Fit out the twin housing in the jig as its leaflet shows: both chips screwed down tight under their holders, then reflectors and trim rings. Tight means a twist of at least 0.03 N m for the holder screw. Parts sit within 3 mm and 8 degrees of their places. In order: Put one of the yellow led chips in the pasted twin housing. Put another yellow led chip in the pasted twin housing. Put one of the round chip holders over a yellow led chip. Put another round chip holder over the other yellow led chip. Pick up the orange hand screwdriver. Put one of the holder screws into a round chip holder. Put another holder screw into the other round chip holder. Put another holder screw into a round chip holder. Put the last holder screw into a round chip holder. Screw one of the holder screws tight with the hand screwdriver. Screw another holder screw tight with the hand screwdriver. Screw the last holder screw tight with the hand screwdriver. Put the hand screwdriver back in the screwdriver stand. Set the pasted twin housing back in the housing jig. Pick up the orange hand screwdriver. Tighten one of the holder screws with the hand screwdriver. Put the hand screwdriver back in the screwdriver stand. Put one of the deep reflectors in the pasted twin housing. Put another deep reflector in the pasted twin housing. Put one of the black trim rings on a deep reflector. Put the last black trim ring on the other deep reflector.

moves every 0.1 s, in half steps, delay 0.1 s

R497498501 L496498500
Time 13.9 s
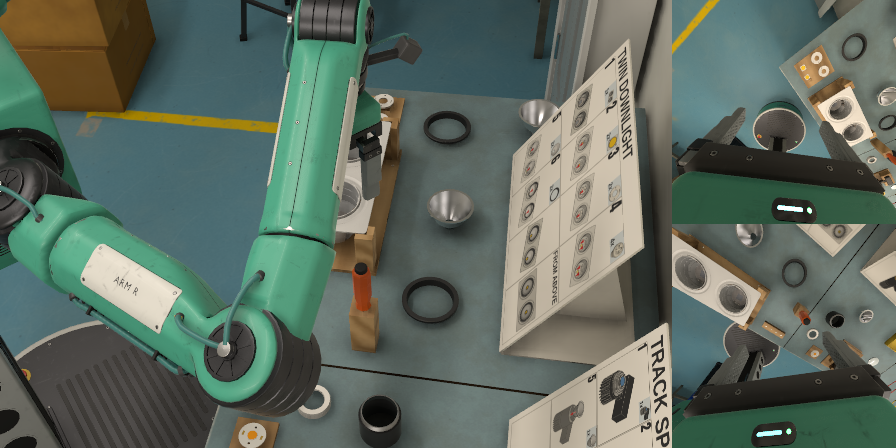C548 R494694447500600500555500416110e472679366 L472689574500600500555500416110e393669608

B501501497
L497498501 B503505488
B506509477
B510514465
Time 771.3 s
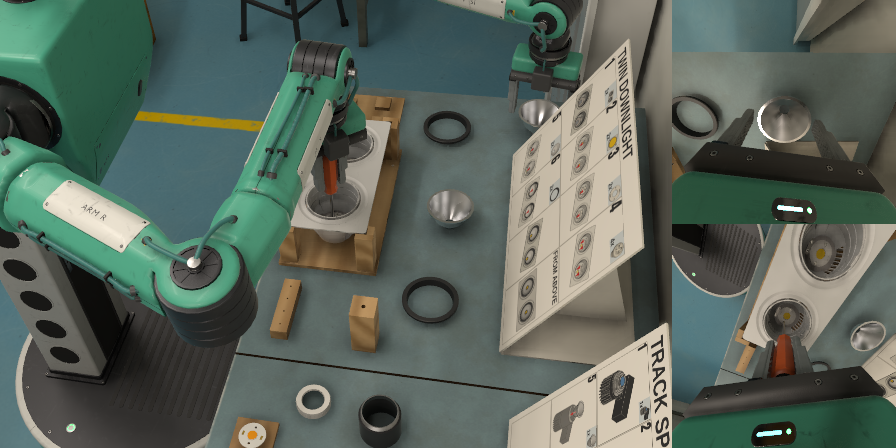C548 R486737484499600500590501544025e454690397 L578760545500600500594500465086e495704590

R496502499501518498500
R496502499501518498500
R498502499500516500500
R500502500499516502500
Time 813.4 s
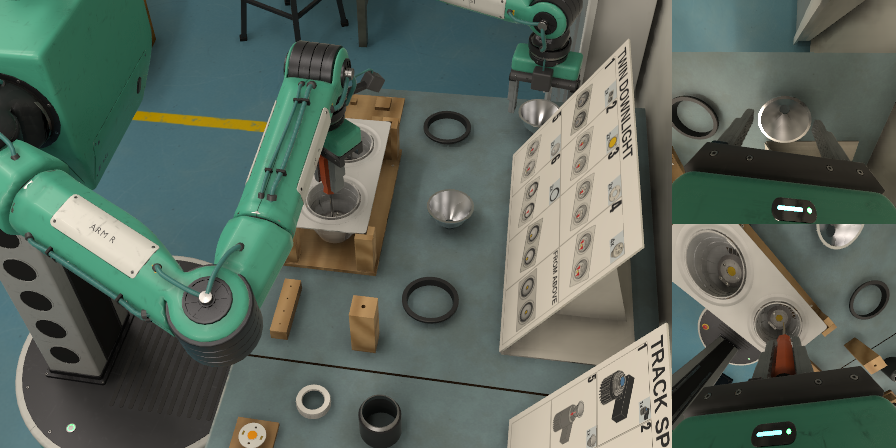C548 R486737484501600500566500425025e454704399 L578760545500600500594500465086e495703590

R496506499500560500500
R498506499500560500500
R498506499500560500500
R496506499500560500500
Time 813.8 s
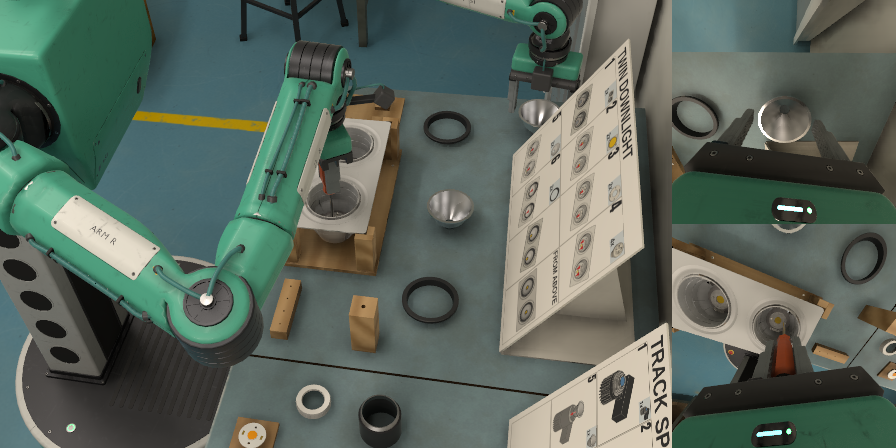C548 R486737484500600500529500404025e454705399 L578760545500600500594500465086e495703590

R496508499500560500500
R496506499500560500500
R496506499500560500500
R498506499499552502500
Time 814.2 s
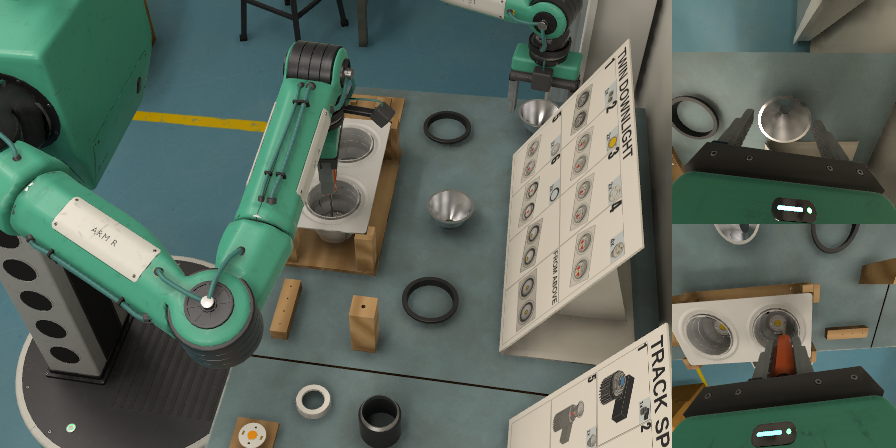C548 R486737484501600500486501401025e454707400 L578760545500600500594500465086e495703590

R498506499499536502500
R496506499500526500500
R498506499500522500500
R496506499500520500500
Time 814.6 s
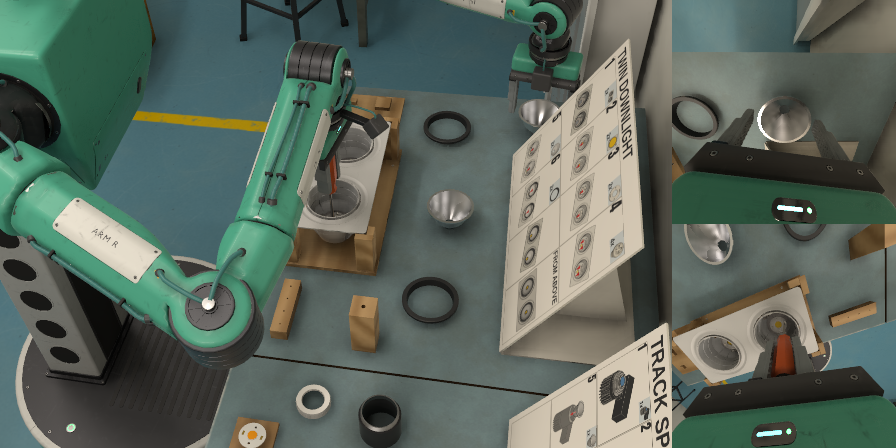C548 R486737484501600500462501408025e454708400 L578760545500600500594500465086e495703590

R496506499500520500500
R496508499500520500500
R498506499499520502500
R498506499499520502500
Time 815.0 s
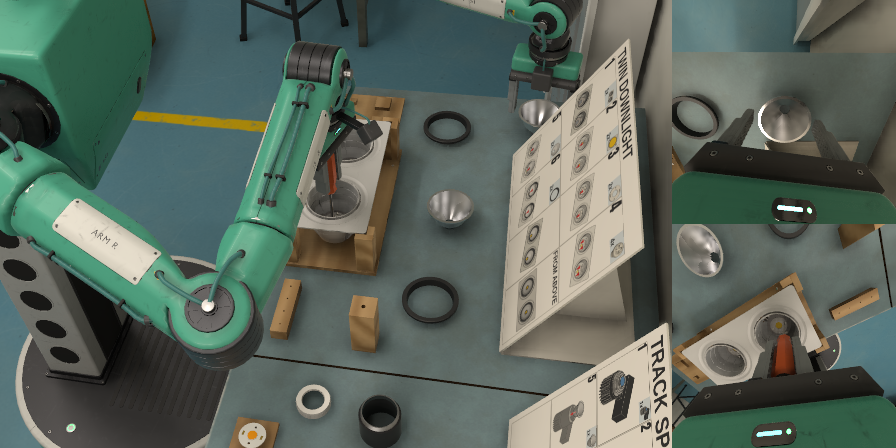C548 R486737484501600501449501414025e454708400 L578760545500600500594500465086e495703590

R498506499499520502500
R496508499500520500500
R496506499500520500500
R496506499500528500500
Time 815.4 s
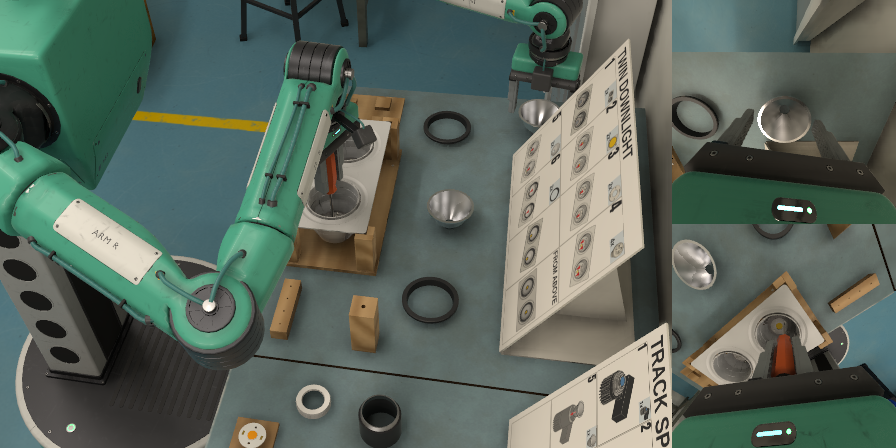C548 R486737484501600500437501422025e454709400 L578760545500600500594500465086e495703590

R498506499499544502500
R498506499499556502500
R496506499500560500500
R497500501498546499500
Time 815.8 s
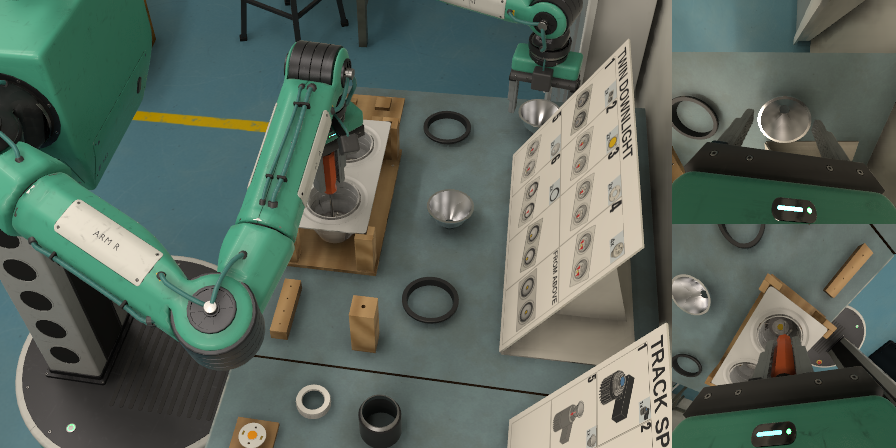C548 R486737484500600500415500447025e454709401 L578760545500600500594500465086e495703590

R498496499500518500500
R498496499500498500500
R498496499500492500500
R497496501500492500500
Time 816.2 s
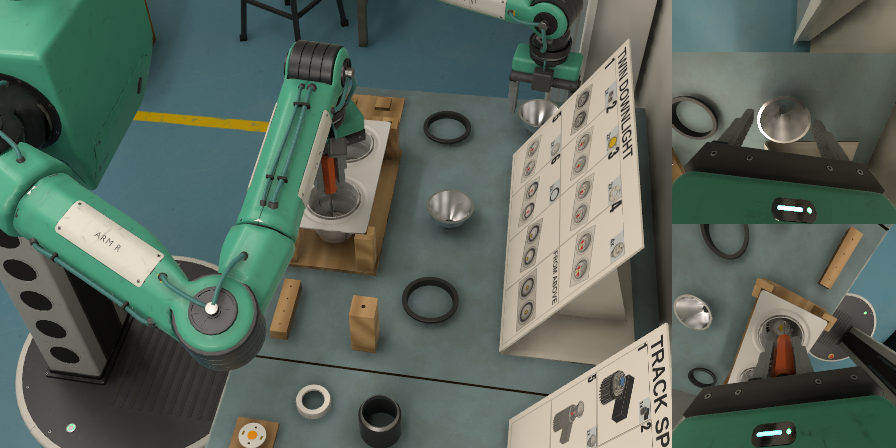C548 R486737484501600500410500457025e454710401 L578760545500600500594500465086e495703590

R497494501
R498492499
hold
R498494499
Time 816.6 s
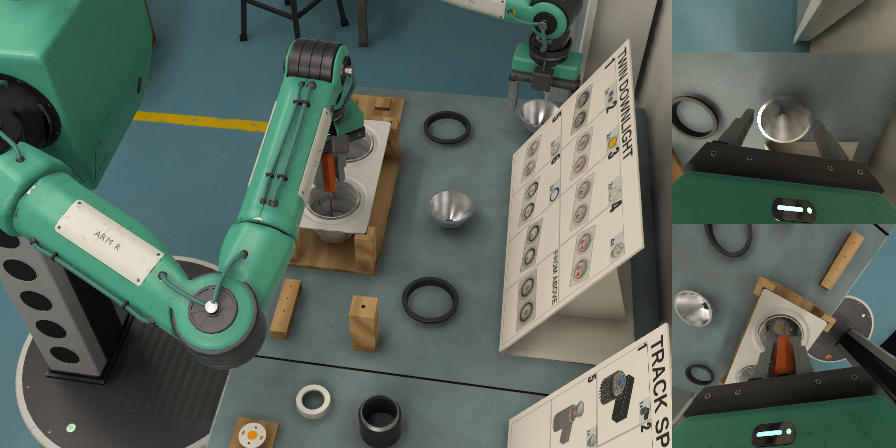C548 R486736484500600500411500454025e455709401 L578760545500600500594500465086e495703590

hold
hold
hold
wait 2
Re503490499
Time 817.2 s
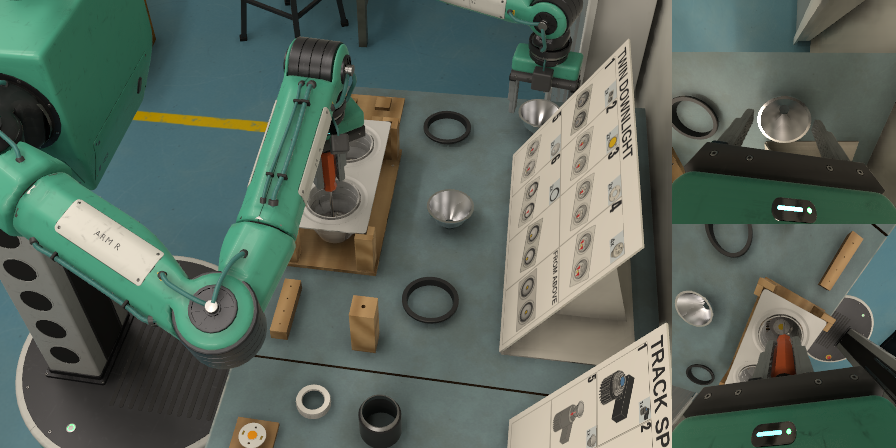C548 R486735484500600500411500455025e455709401 L578760545500600500594500465086e495703590

hold
R498498499500480500500e500466494
R500496500500446500500e500430485
R498496499500424500500e500422485
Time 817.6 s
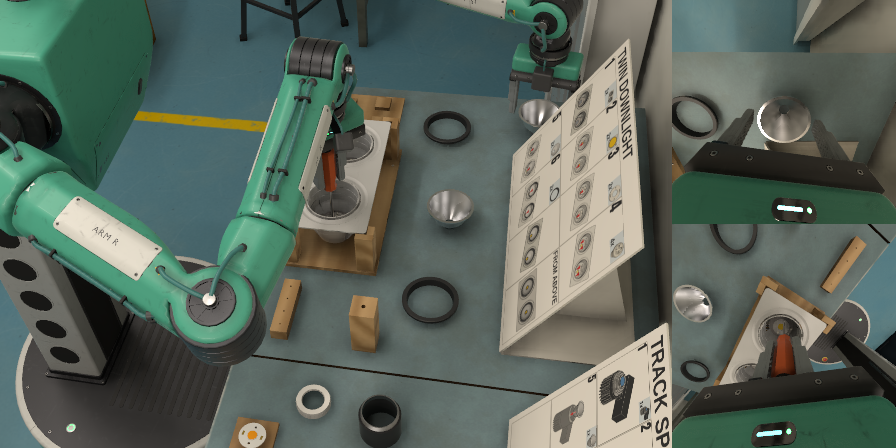C548 R486735484500600500416500445025e455706400 L578760545500600500594500465086e495703590

R497498501500416500500 Le500500489
R497496501500414500500
R497498501500412500500
R496504499500412500500
